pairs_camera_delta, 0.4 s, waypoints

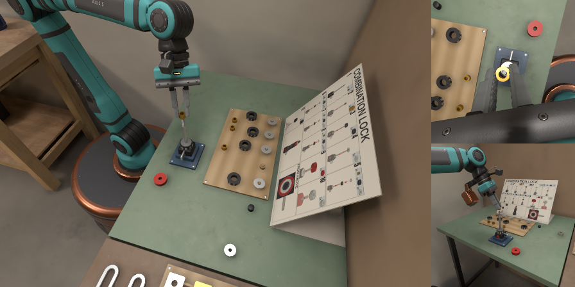R -92 -86 670, 5 90 44, -99 10 -9, 17. Camera 655, 0 -63 -78

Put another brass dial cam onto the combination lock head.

position x=-1 y=+28 z=+34 rotation rx=+0.0 ry=+0.1 rz=+0.0 grip=-6
